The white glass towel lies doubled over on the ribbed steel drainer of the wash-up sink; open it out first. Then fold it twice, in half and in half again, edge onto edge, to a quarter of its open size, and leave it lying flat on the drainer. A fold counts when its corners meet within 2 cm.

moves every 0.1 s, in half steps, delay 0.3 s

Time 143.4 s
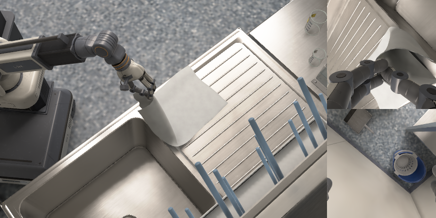C565 R293847315500600500600500490126t500425646i512574647m488574647e287794339 L491819411552580471418556508000t500509645i512500646m488496646e438782434

L499496502
hold
hold
hold
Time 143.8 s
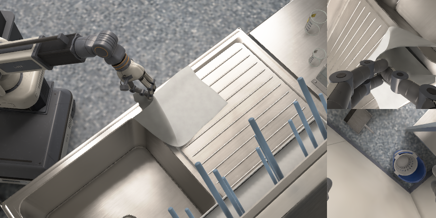C565 R293847315500600500600500490126t500425646i512574647m488574647e287794339 L491819411552580471418556508000t500509645i512500646m488496646e438782434

hold
hold
hold
hold
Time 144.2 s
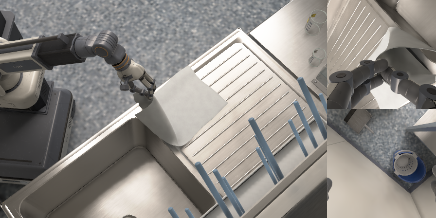C565 R293847315500600500600500490126t500425646i512574647m488574647e287794339 L491819411552580471418556508000t500509645i512500646m488496646e438782434

hold
hold
hold
hold
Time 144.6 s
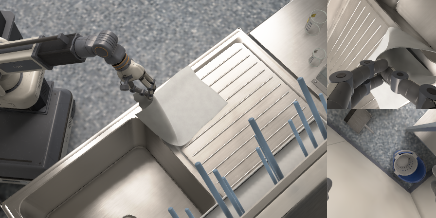C565 R293847315500600500600500490126t500425646i512574647m488574647e287794339 L491819411552580471418556508000t500509645i512500646m488496646e438782434

hold
hold
hold
hold
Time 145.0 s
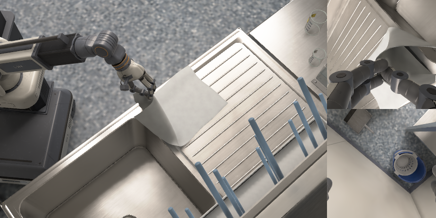C565 R293847315500600500600500490126t500425646i512574647m488574647e287794339 L491819411552580471418556508000t500509645i512500646m488496646e438782434

hold
hold
hold
hold
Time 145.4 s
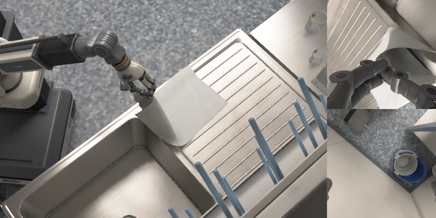C565 R293847315500600500600500490126t500425646i512574647m488574647e287794339 L491819411552580471418556508000t500509645i512500646m488496646e438782434

hold
L502494494496498502500
L509492482493494507500
L521486468488486511500
L528482456485482516500
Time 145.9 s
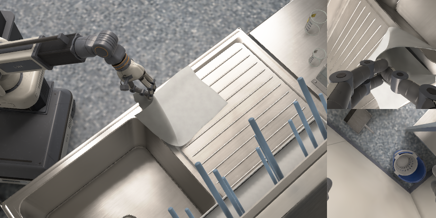C565 R293847315500600500600500490126t500425646i512574647m488574647e287794339 L491819411552580471417556508000t500509645i512500646m488496646e438782434

L533480450481480519500
L537480447480478520500
L533480450481478519500
L528482456482480517500
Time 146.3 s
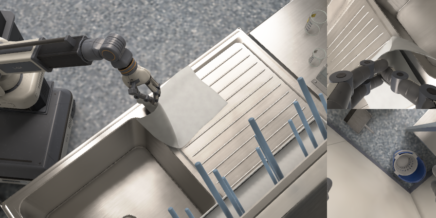C565 R293847315500600500600500490126t500425646i512574647m488574647e287794339 L496816403547582468412548495000t500509645i512500646m488496646e444779430

L520490477488486511500
L514500497491492506500
L507514522497494501500
L505526539
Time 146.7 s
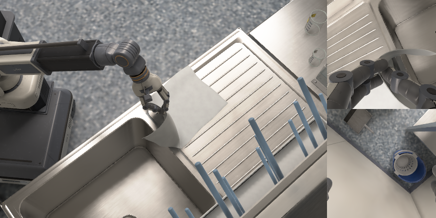C565 R293847315500600500600500490126t500425646i512574647m488574647e287794339 L502813394541584465409535477000t500509645i512500646m488496646e455774423

L507534552502496497500
L508540558504496498500
L510542559505496496500
L508542558505496496500
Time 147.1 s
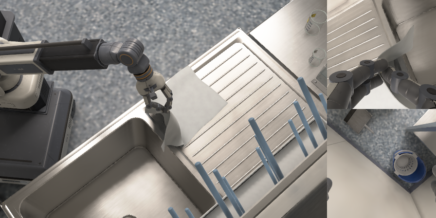C565 R293847315500600500600500490126t500425646i512574647m488574647e287794339 L505817398541584464410532472000t500509645i512500646m488496646e458776425

L508540558504494498500
L508540558504494498500
L507538555504496498500
L506536549504496498500
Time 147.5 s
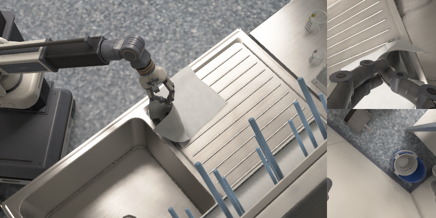C565 R293847315500600500600500490126t500425646i512574647m488574647e287794339 L507827410544584468411535470000t500509645i512500646m488496646e458784433

L504526538504496498500
L503516525
L500506514
hold
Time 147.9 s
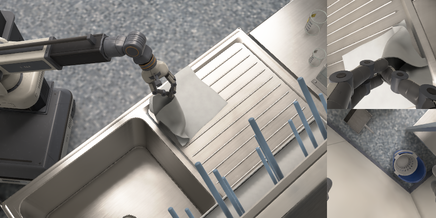C565 R293847315500600500600500490126t500425646i512574647m488574647e287794339 L509835421547584472413537468000t500509645i512500646m488496646e458792441

hold
hold
hold
hold
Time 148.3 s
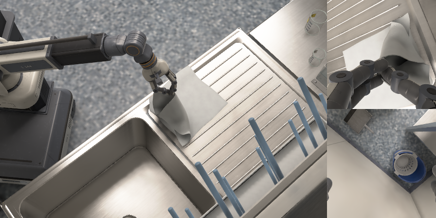C565 R293847315500600500600500490126t500425646i512574647m488574647e287794339 L510837423547584473413538468000t500509645i512500646m488496646e457794443

hold
L498496499
hold
hold
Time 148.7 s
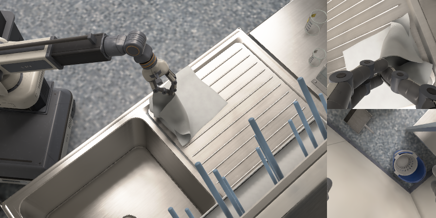C565 R293847315500600500600500490126t500425646i512574647m488574647e287794339 L510837423547584473413538468000t500509645i512500646m488496646e457794443

hold
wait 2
L491492499501502498500
L482486495501504498500
L468476491502508497500
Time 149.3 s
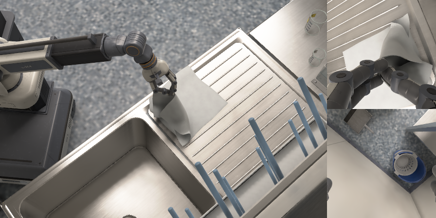C565 R293847315500600500600500490126t500425646i512574647m488574647e287794339 L510837423547584473413538468000t500509645i512500646m488496646e457794443

L458470487505510496500
L450466482506512494500
L447462480508512495500
L444462480508512495500
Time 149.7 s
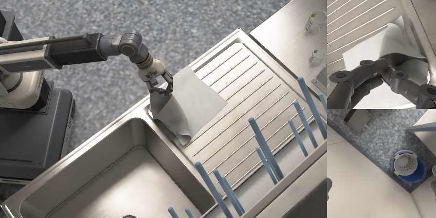C565 R293847315500600500600500490126t500425646i512574647m488574647e287794339 L505834421547583472413540472000t500509645i512500646m488496646e454792442

L444460480506514494500
L444462480506514494500
L447462480508514495500
L450464482508512495500
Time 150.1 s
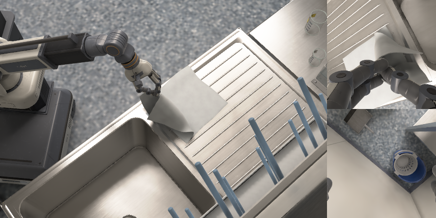C565 R293847315500600500600500490126t500425646i512574647m488574647e287794339 L494827417548583472412545482000t500509645i512500646m488496646e444787439

L454466482506512494500
L464474489505510496500
L477482492
L488492497
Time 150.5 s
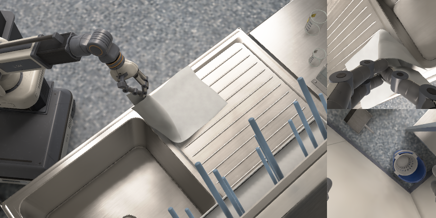C565 R293847315500600500600500490126t500425646i512574647m488574647e287794339 L484819413549583472413549492000t500509645i512500646m488496646e434782436

hold
hold
L499496502
hold
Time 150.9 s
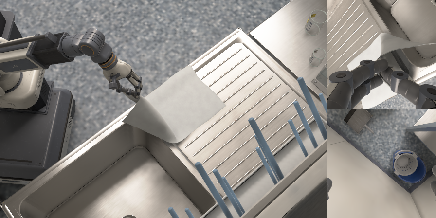C565 R293847315500600500600500490126t500425646i512574647m488574647e287794339 L480817411549582472414550496000t500509645i512500646m488496646e429780434

hold
hold
hold
hold
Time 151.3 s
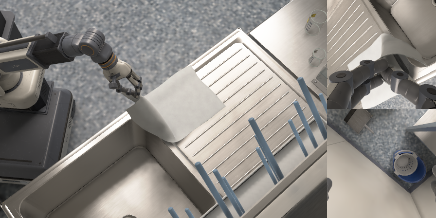C565 R293847315500600500600500490126t500425646i512574647m488574647e287794339 L480817411549582472413550496000t500509645i512500646m488496646e429780434

hold
hold
hold
hold
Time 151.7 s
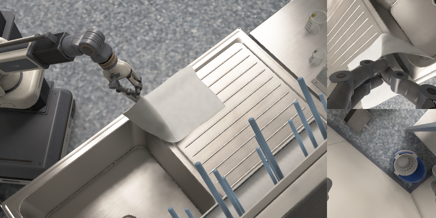C565 R293847315500600500600500490126t500425646i512574647m488574647e287794339 L480817411549582472413550496000t500509645i512500646m488496646e429780434

hold
hold
hold
hold
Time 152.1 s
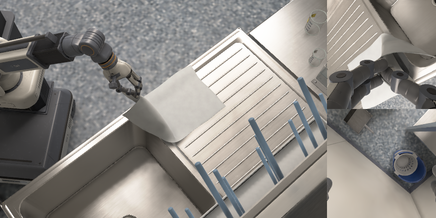C565 R293847315500600500600500490126t500425646i512574647m488574647e287794339 L480817411549582472413550496000t500509645i512500646m488496646e429780434

hold
hold
hold
hold
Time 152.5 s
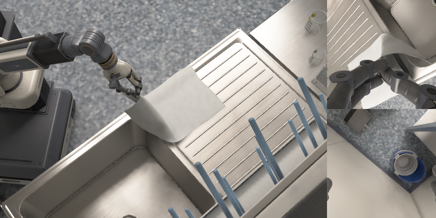C565 R293847315500600500600500490126t500425646i512574647m488574647e287794339 L480817411549582472413550496000t500509645i512500646m488496646e429780434

hold
L505498508
L515500517496500502500
L529504529492496505500
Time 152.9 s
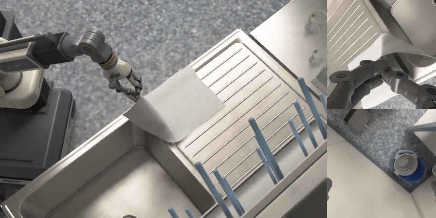C565 R293847315500600500600500490126t500425646i512574647m488574647e287794339 L480817411549582472413550496000t500509645i512500646m488496646e429780434

L541508536491494506500
L548510543490494508500
L552510548487494508500
L552512548488494507500
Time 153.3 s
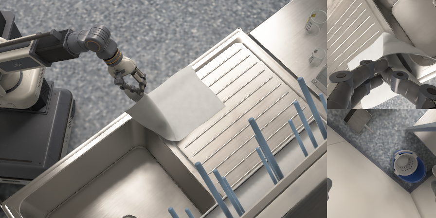C565 R293847315500600500600500490126t500425646i512574647m488574647e287794339 L484818415548583470413548493000t500509645i512500646m488496646e433780437

L553514547490494505500
L551520543492494505500
L550526540493494503500
L548532536494494501500
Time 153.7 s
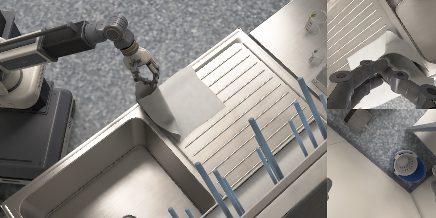C565 R293847315500600500600500490126t500425646i512574647m488574647e287794339 L494820423544583466411542486000t500509645i512500646m488496646e445781447

L548536536
L546538535497496501500
L546536535496496499500
L545534534
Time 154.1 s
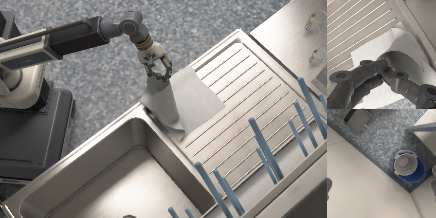C565 R293847315500600500600500490126t500425646i512574647m488574647e287794339 L506827432544582463410539480000t500509645i512500646m488496646e455786455

L540532531498496499500
L530524524498496499500
L519516515
L509504508m500505498
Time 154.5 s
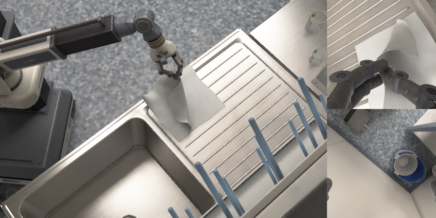C565 R293847315500600500600500490126t500425646i512574647m488574647e287794339 L516835439544581462410538478000t500509645i512500646m488496646e464793461

hold
hold
hold
hold
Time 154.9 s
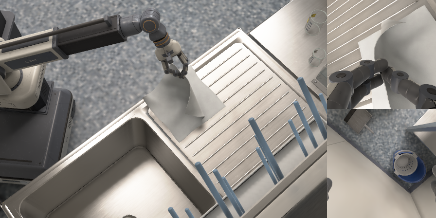C565 R293847315500600500600500490126t500425646i512574647m488574647e287794339 L520838441545581462411538476000t500509645i512500646m488496646e469797464

hold
hold
hold
hold
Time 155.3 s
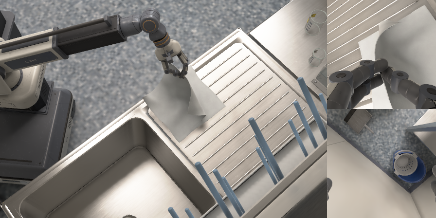C565 R293847315500600500600500490126t500425646i512574647m488574647e287794339 L520838441545581462411538476000t500509645i512500646m488496646e469796464

hold
hold
hold
hold
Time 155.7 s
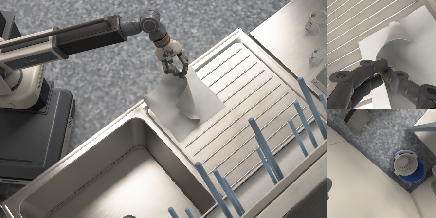C565 R293847315500600500600500490126t500425646i512574647m488574647e287794339 L520838441545581462411538476000t500509645i512500646m488496646e469796464

hold
hold
hold
hold
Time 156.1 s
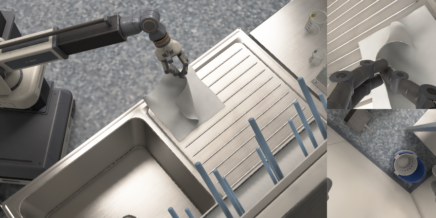C565 R293847315500600500600500490126t500425646i512574647m488574647e287794339 L520838441545581462411538476000t500509645i512500646m488497646e469796464

hold
hold
hold
hold
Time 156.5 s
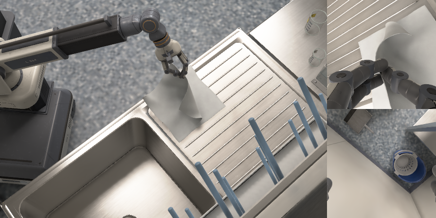C565 R293847315500600500600500490126t500425646i512574647m488574647e287794339 L520838441545581462411538476000t500509645i512500646m488497646e469796464

hold
hold
hold
hold
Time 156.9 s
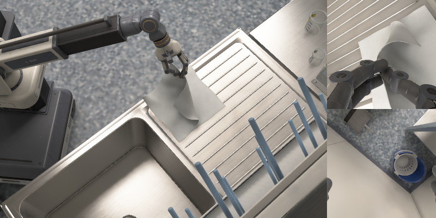C565 R293847315500600500600500490126t500425646i512574647m488574647e287794339 L520838441545581462411538476000t500509645i512500646m488497646e469796464

hold
hold
hold
hold
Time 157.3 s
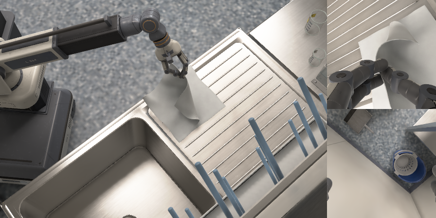C565 R293847315500600500600500490126t500425646i512574647m488574647e287794339 L520838441545581462411538476000t500509645i512500646m488497646e469796464

hold
hold
hold
hold
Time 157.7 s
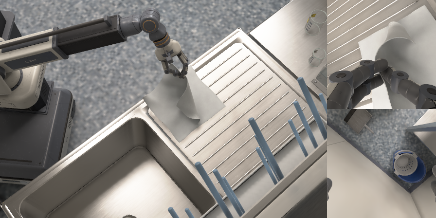C565 R293847315500600500600500490126t500425646i512574647m488574647e287794339 L520838441545581462411538476000t500509645i512500646m488497646e469796464

hold
hold
hold
hold
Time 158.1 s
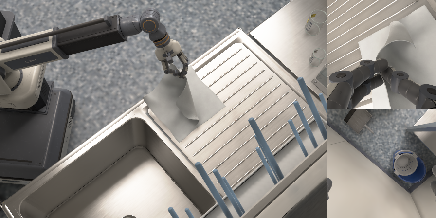C565 R293847315500600500600500490126t500425646i512574647m488574647e287794339 L520838441545581462411538476000t500509645i512500646m488497646e469796464

hold
hold
hold
hold
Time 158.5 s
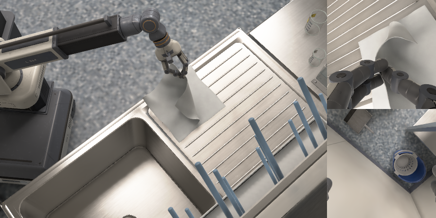C565 R293847315500600500600500490126t500425646i512574647m488574647e287794339 L520838441545581462411538476000t500509645i512500646m488497646e469796464

hold
hold
hold
L501506506
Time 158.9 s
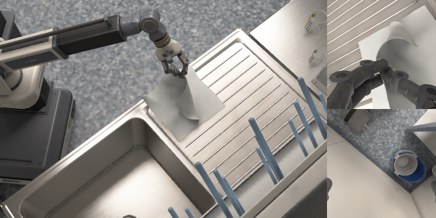C565 R293847315500600500600500490126t500425646i512574647m488574647e287794339 L520838441545581462411538476000t500509645i512500646m488497646e469796464

L506514509498500499500
L516528515497500501500
L522540521497500501500
L526548526
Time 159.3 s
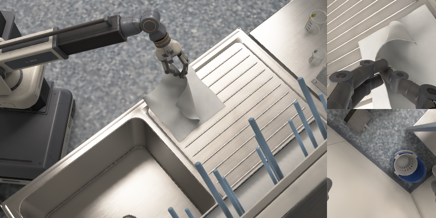C565 R293847315500600500600500490126t500425646i512574647m488574647e287794339 L521840442545581462411538476000t500509645i512500646m488497646e469797464

L529552526497500498500
L529554526496500499500
L526554526496498499500
L524552525496498502500
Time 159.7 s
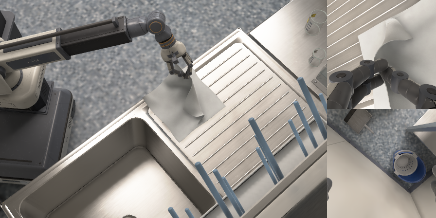C565 R293847315500600500600500490126t500425646i512574647m488574647e287794339 L526848446545580461411538475000t500509645i512500646m488497646e473804468

L521548523496498502500
L517536518497498501500
L510522511498498499500
L504508505
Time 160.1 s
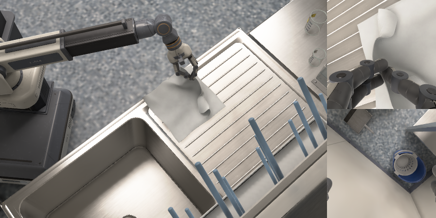C565 R293847315500600500600500490126t500425646i512574647m488574647e287794339 L531859450545579459411537473000t500509645i512500646m488497646e479814473

hold
hold
L497496501
hold
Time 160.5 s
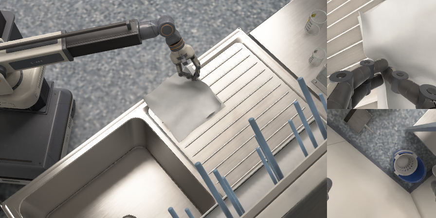C565 R293847315500600500600500490126t500425646i512574647m488574647e287794339 L534865453545579458411536472000t500509645i512500646m488497646e481820476

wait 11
L501502503
L505510508499500502500
L508522513497498501500
L510528514497498501500
L508524513499498502500
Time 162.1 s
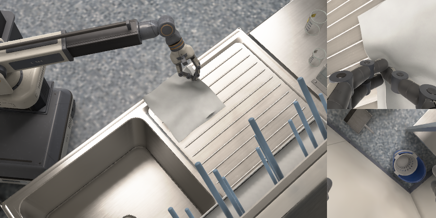C565 R293847315500600500600500490126t500425646i512574647m488574647e287794339 L534865453545579458411536472000t500509645i512500646m488496646e482820476

L507516512
L503508507500498500500
hold
hold
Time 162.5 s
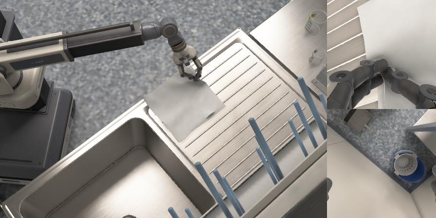C565 R293847315500600500600500490126t500425646i512574647m488574647e287794339 L536871455545579457411534470000t500509645i512500646m488496647e484825478

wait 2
Lt500499499i500498500m500500499
Lt500506500i500488501m500492500
Lt500511501i500482501m500486500
Lt500511501i500483501m500485500
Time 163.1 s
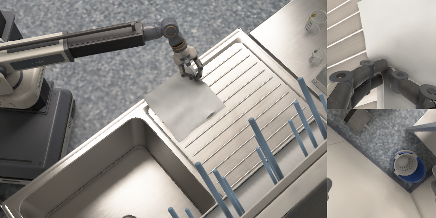C565 R293847315500600500600500490126t500425646i512574647m488574647e287794339 L537872456545579458411534470000t500509645i512500646m488496647e484826479

Lm500490500
hold
hold
hold
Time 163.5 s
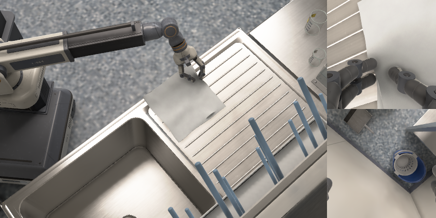C565 R293847315500600500600500490126t500425646i512574647m488574647e287794339 L537872456545579458411534470014t500517645i512486647m488486646e484826479

hold
L499492502501500498500t500504500i500496500m500496500
L502488504502498497500
L504478505505494496500
L504466505505492496500
L497452498505488496500
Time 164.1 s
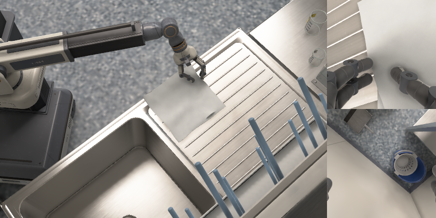C565 R293847315500600500600500490126t500425646i512574647m488574647e287794339 L537872456545579458411534470022t500520645i512481647m488481646e484826479

L489444491505484496500
L482442484504480498500
L478446479501480498500
L480458482501486498500
